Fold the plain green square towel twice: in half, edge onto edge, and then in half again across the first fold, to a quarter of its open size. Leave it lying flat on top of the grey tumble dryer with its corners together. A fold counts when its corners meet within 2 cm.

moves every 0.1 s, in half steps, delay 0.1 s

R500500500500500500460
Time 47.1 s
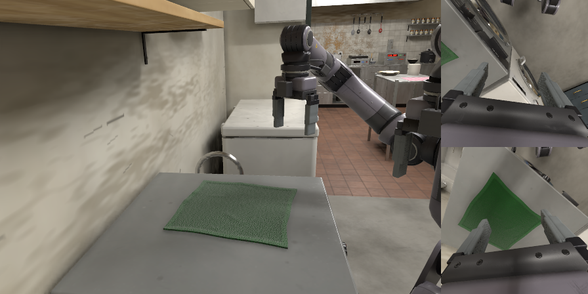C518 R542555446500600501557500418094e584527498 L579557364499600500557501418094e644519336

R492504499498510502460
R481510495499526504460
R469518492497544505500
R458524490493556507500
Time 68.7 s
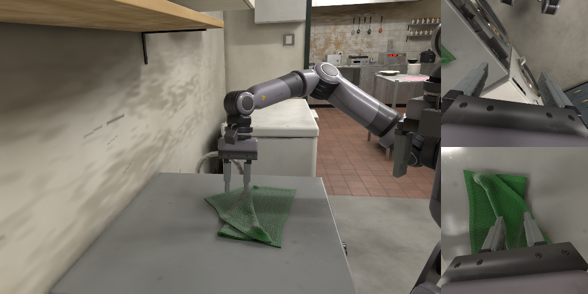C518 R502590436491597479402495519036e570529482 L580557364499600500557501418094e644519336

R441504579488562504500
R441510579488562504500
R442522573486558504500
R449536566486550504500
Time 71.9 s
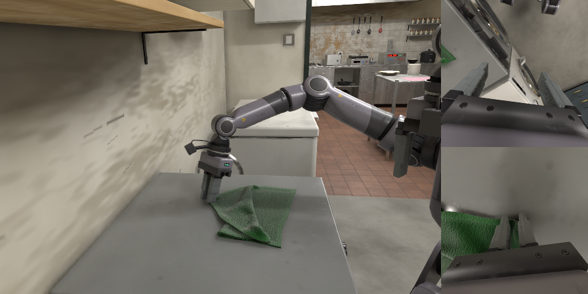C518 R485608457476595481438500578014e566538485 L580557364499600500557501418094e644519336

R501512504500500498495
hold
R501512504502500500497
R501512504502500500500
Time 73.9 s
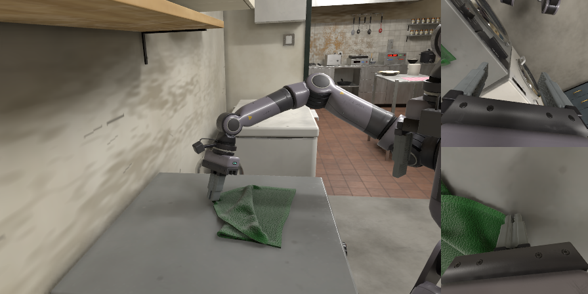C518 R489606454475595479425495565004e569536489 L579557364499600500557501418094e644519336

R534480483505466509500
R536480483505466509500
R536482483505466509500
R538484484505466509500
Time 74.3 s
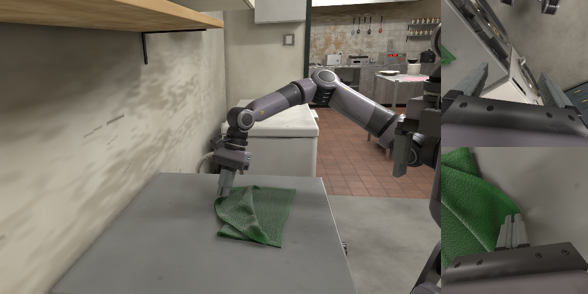C518 R498601450474593476410485541004e575534495 L580557364499600500557501418094e644519336

R538486486505466509500
R539488488505466509500
R541488490505466509500
R543488492505468509500
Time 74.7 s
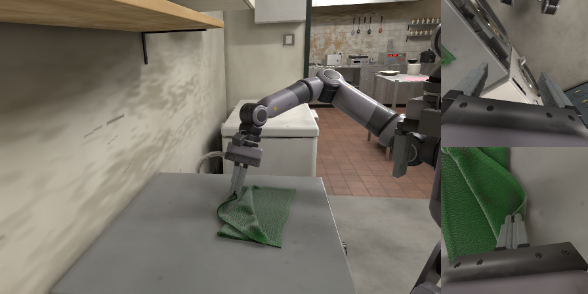C518 R507597447473592473404477515004e581535502 L579557364499600500557501418094e644519336

R544490494506468511500
R544492496506466511500
R544494498506468511500
R547496501506468511500
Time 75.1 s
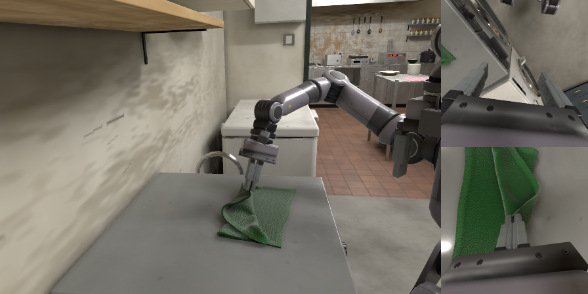C518 R516595446472591470406468491004e588536508 L579557364499600500557501418094e644519336

R545496506506468511500
R544498510506468511500
R544500514508468513500
R545502516508468513500
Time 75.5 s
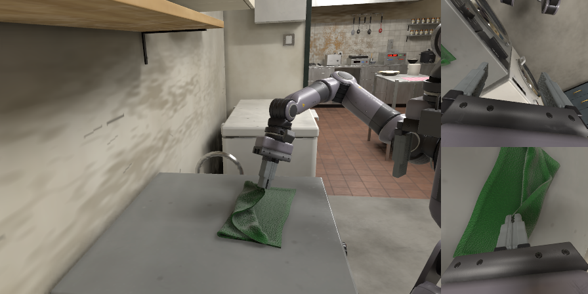C518 R526595448471590467414460467004e597537513 L579557364499600500557501418094e644519336

R545502518506466513500
R544502524506468513500
R542504528506468513500
R541504532508468513500
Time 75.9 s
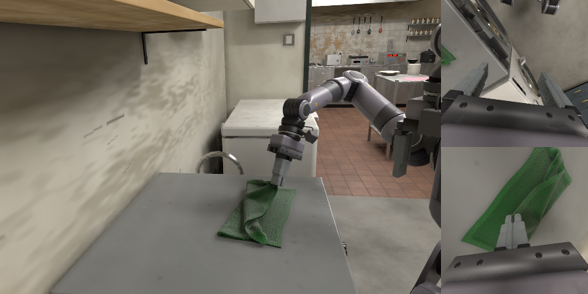C518 R536595453470588464430454446004e608538518 L580557364499600500557501418094e644519336

R540506539508468515500
R539510543508470513500
R538524537506474511500
R536536527503480508500
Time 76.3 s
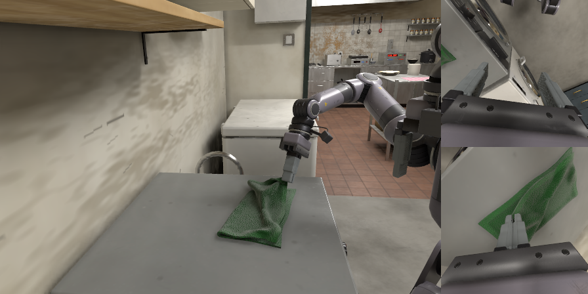C518 R544598461470587461448451430004e622541521 L580557364499600500557501418094e644519336

R526534514503490504500
R515526506
R506514501
R502506502
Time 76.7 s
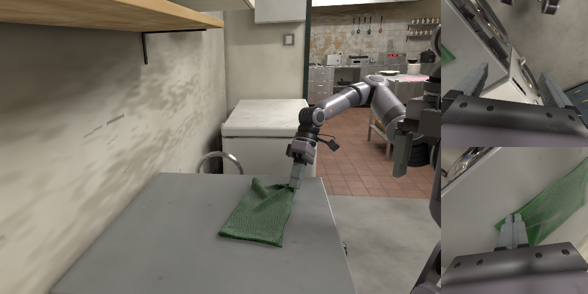C518 R548604463470587461452451427004e626542522 L579557364499600500557501418094e644519336

hold
hold
R492482499
R481462497
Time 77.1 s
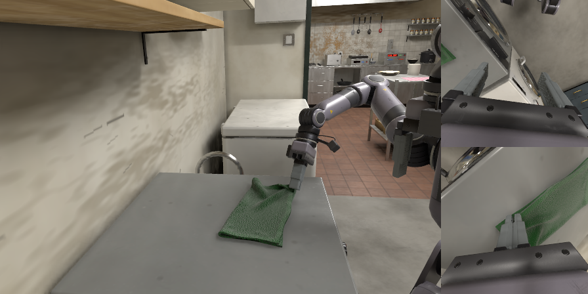C518 R548604463470587461452451427004e626542522 L580557364499600500557501418094e644519336

R469442494
R456432492
R447438494
R441450496
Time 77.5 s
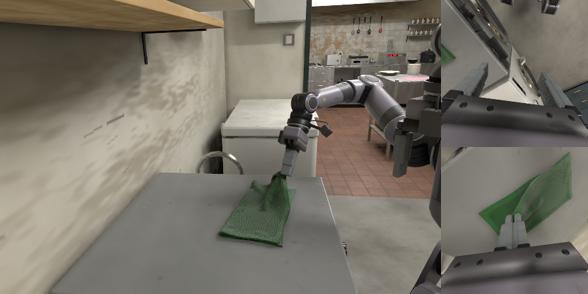C518 R539589462470587461452451427004e617542521 L580557364499600500557501418094e644519336

R447464500
R460476500
R478488499
R492496499
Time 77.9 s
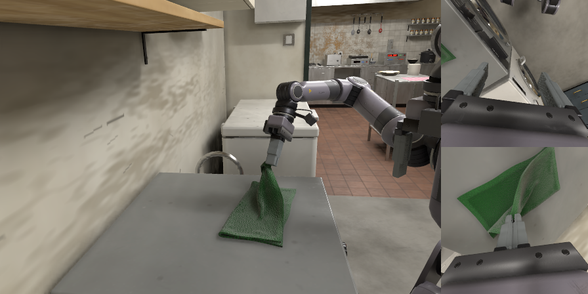C518 R530584462470587461452451427004e608543520 L579557364499600500557501418094e644519336

R498498500500500502500
hold
hold
hold
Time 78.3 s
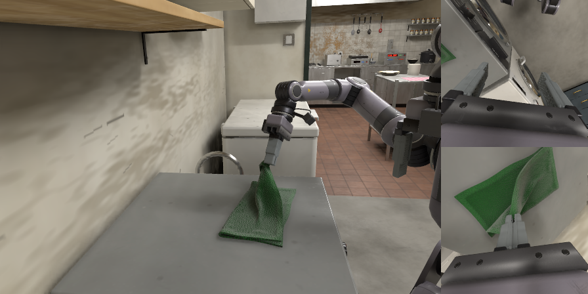C518 R530583462470587461452451427004e608543520 L579557364499600500557501418094e644519336

hold
R514510500
R529520502
R543532504
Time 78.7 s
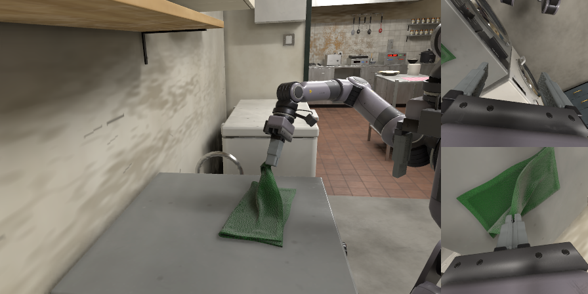C518 R533586462469587461452451427004e612543521 L579557364499600500557501418094e644519336

R551542503
R555548502
R551552503e549492501
R542550500
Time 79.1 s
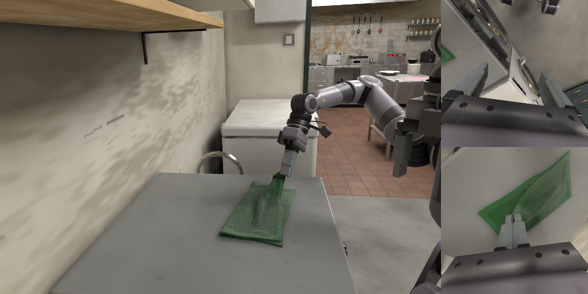C518 R543594463469587461452451427004e620542522 L580557364499600500557501418094e644519336

R534544499
R522534499
R512522500
R506512501
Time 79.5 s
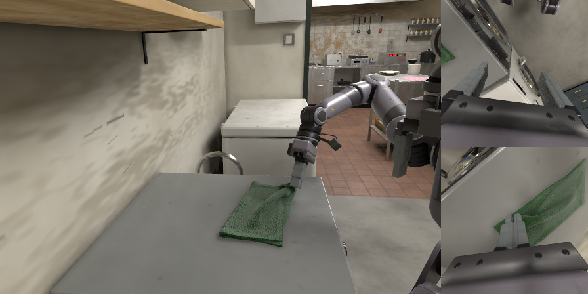C518 R549603462470587461452451427004e626541521 L580557364499600500557501418094e644519336

hold
R500500500
hold
R500500500500500500532
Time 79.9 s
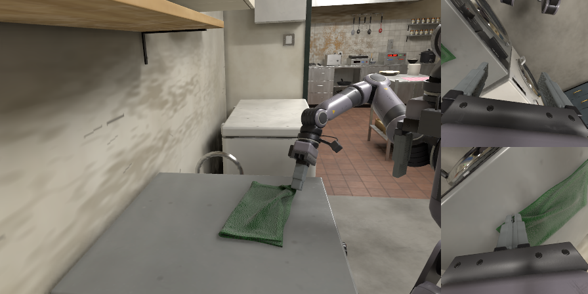C518 R550604463470587461452451427004e627541521 L579557364499600500557501418094e644519336

hold
hold
hold
hold
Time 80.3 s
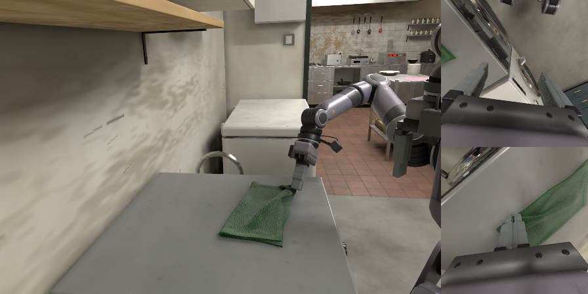C518 R550604463470587461452451427024e627541521 L579557364499600500557501418094e644519336

hold
hold
hold
R500500502
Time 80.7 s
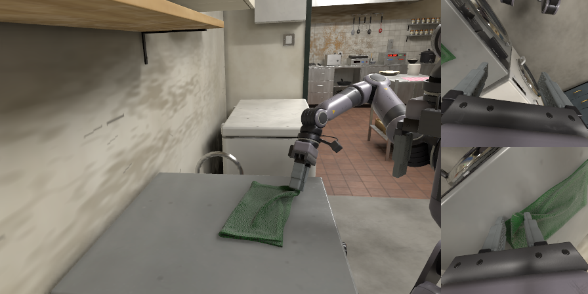C518 R550604463470587461452451427036e627541521 L579557364499600500557501418094e644519336

R507500509
R515498520
R523492533
R528482538
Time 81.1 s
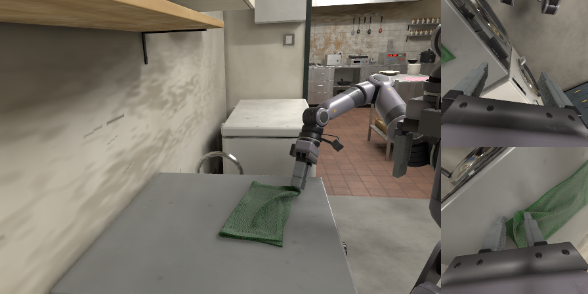C518 R553603467470587461452451427036e633542521 L579557364499600500557501418094e644519336

R520454527504498497500e534512499
R503432506508496497500
R478440471513494494500
R457460440517492491500
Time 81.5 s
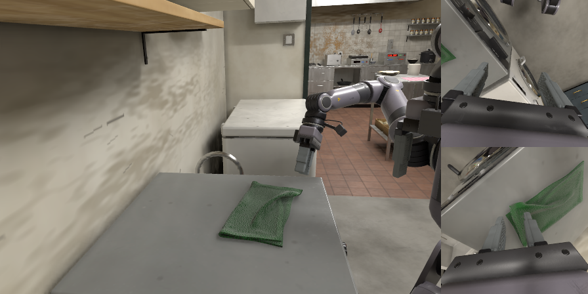C518 R554593470471589464453454425036e637543521 L580557364499600500557501418094e644519336

R447478425519490489500
R446486423517490489500
R449492427515492492500
R452494434513492494500e393490459
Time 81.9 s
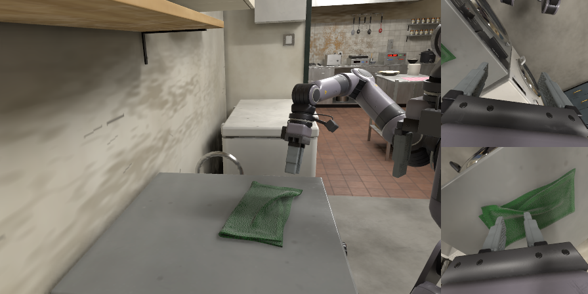C518 R543588454481595475455469416036e611536517 L579557364499600500557501418094e644519336

R457494438511492494500e404494453
R459496441511494494500e418488447
R460498445509494495500e434470437
R455498440511492494500
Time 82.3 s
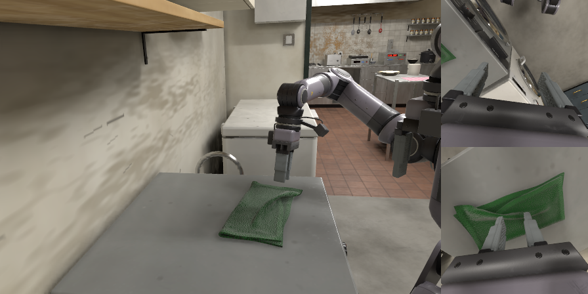C518 R533587439488598484458481411036e586532504 L579557364499600500557501418094e644519336

R449500429513492494500
R446506423513490492500
R446510419513490492500
R449520425511490492500e440506394
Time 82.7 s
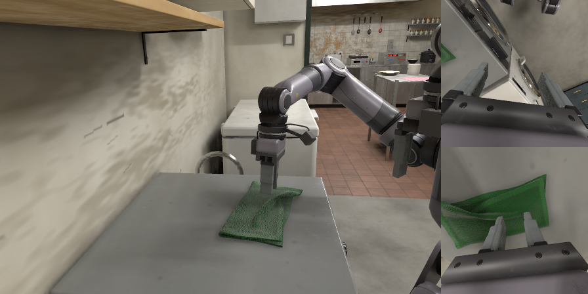C518 R523588426495600493463491408036e576525487 L579557364499600500557501418094e644519336

R456534434509492493500e441534416
R465544451507494495500e454536436
R474542463506496497500e470526450
R487526478
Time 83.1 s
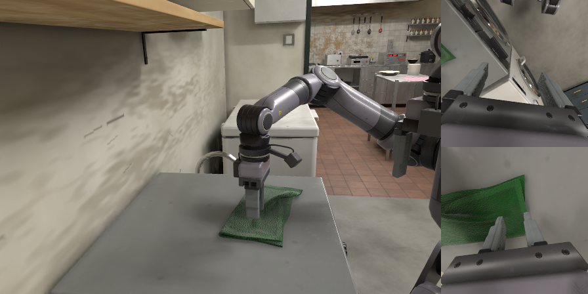C518 R514597412501600500467500406036e562530464 L579557364499600500557501418094e644519336

R495512491
hold
hold
R500504502500498500500
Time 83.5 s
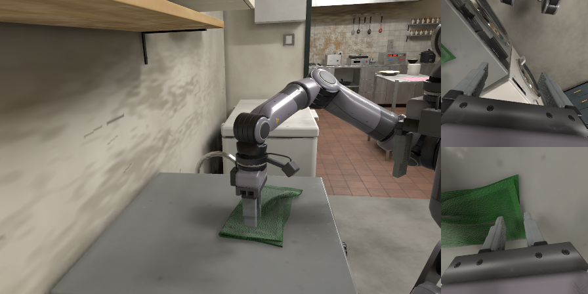C518 R513599411501600500467500406036e562531463 L580557364499600500557501418094e644519336

R505526507
R508548513500498502500
R506548511
R503536504
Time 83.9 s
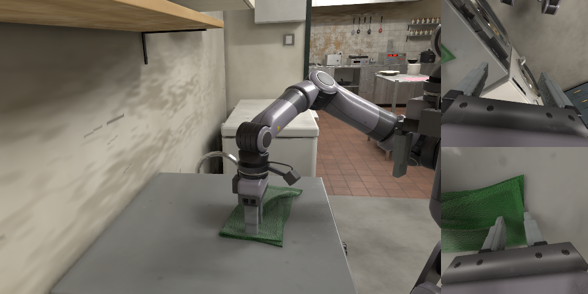C518 R514606413500600500469500405036e561533465 L579557364499600500557501418094e644519336

R500522500
R500512500
hold
R502508500
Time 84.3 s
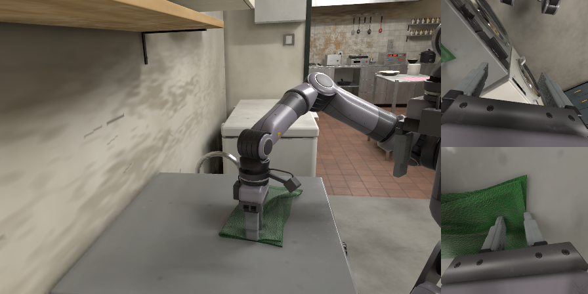C518 R514608413499600500469500405036e561534465 L580557364499600500557501418094e644519336

hold
hold
R500508500500500498494
hold
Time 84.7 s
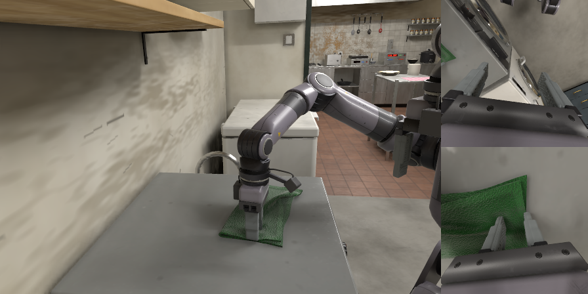C518 R514608413500600500469500405036e561534465 L580557364499600500557501418094e644519336

hold
hold
R500508500500500500494
hold
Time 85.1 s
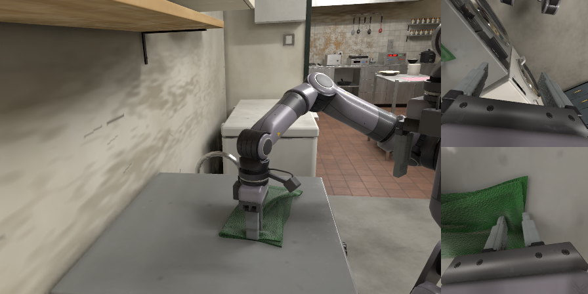C518 R514608413500600500469500405025e561534465 L580557364499600500557501418094e644519336

R500508502500500500494
hold
R500508500500500498494
hold
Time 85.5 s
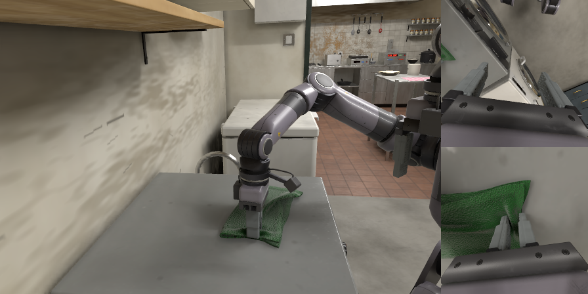C518 R514608413500600500469500405015e561534465 L580557364499600500557501418094e644519336

R500508500500500500495
hold
R500508502500500500496
hold
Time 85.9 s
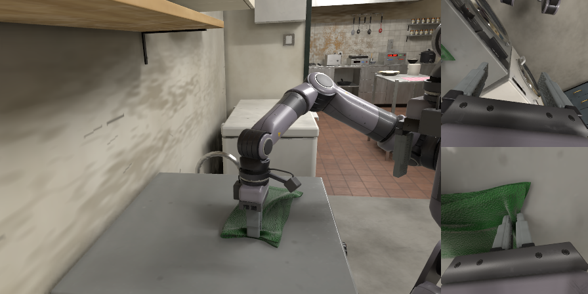C518 R514608413499600500469500405011e561533465 L580557364499600500557501418094e644519336

R500508500500500498497
hold
R500508500500500500497
hold
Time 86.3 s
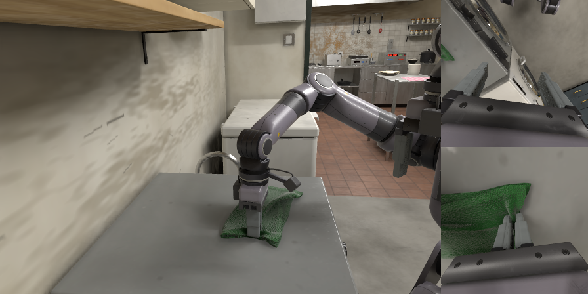C518 R514608413500600500469500405010e561534465 L580557364499600500557501418094e644519336

R500508502500500500497
R498502500
hold
R500502500500500500497
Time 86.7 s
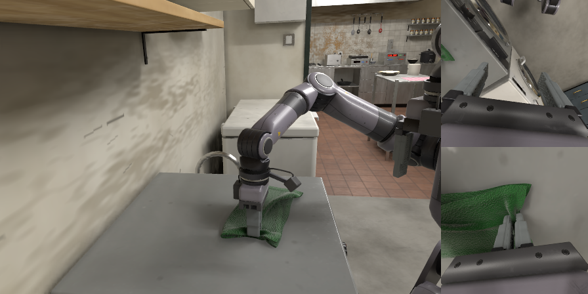C518 R514608413499600500469500405010e561533465 L580557364499600500557501418094e644519336

R500502500
hold
hold
hold
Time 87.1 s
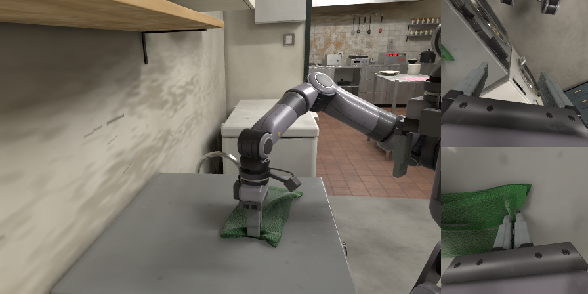C518 R514608413499600500470500405010e561533465 L580557364499600500557501418094e644519336

R500500500
hold
hold
hold
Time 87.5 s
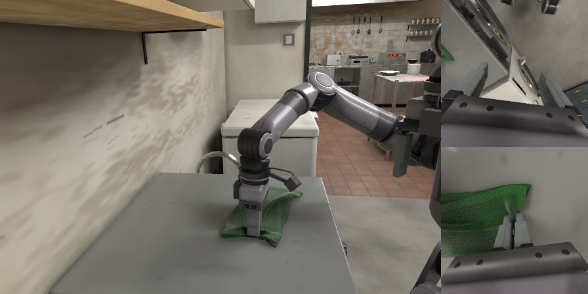C518 R514608413499600500470500405010e561533465 L580557364499600500557501418094e644519336

R500500500
hold
hold
hold
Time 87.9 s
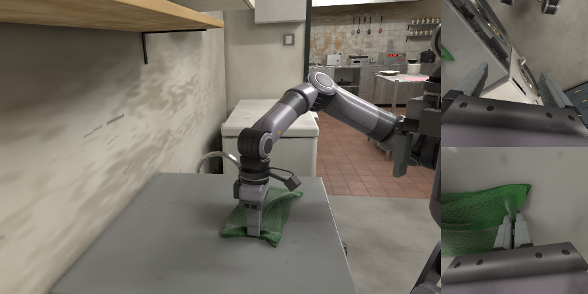C518 R514608413499600500469500405010e561533465 L580557364499600500557501418094e644519336

R500502500500500500531
hold
hold
hold
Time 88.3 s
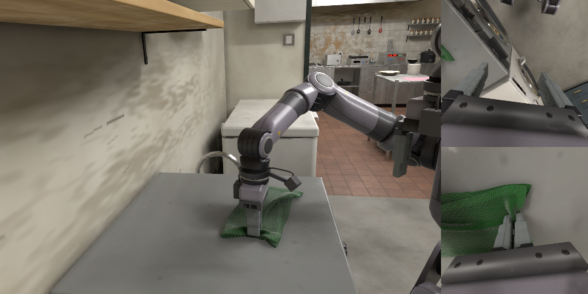C518 R514608413499600500470500405010e561533465 L580557364499600500557501418094e644519336

hold
hold
hold
hold
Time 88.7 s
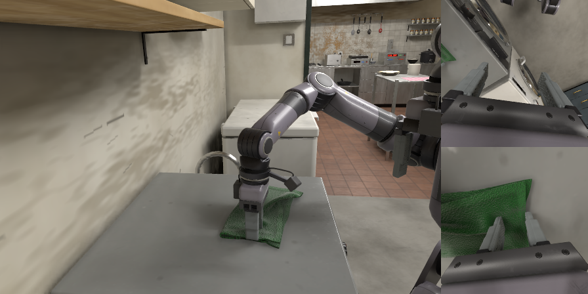C518 R514608413499600500469500405040e561533465 L580557364499600500557501418094e644519336

hold
hold
hold
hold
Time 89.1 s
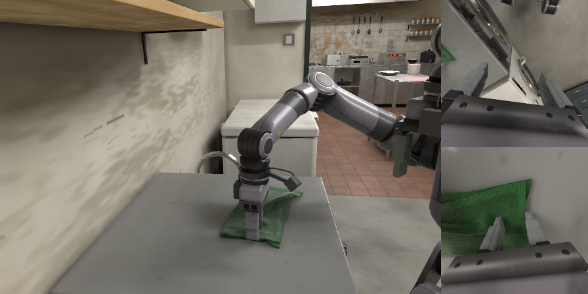C518 R514608413499600500469500405040e561533465 L580557364499600500557501418094e644519336

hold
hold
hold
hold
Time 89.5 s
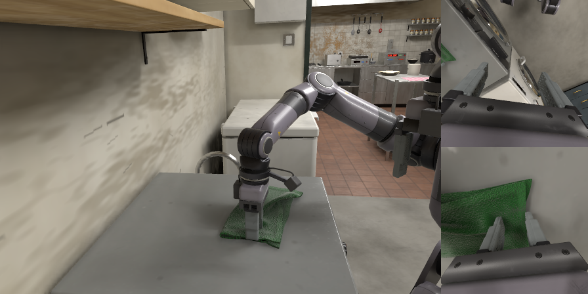C518 R514608413499600500469500405040e561533465 L580557364499600500557501418094e644519336

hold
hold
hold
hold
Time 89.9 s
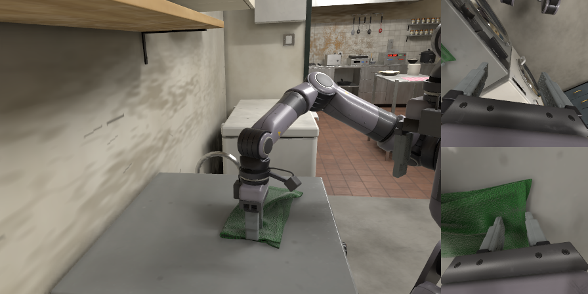C518 R514608413499600500469500405040e561533465 L580557364499600500557501418094e644519336

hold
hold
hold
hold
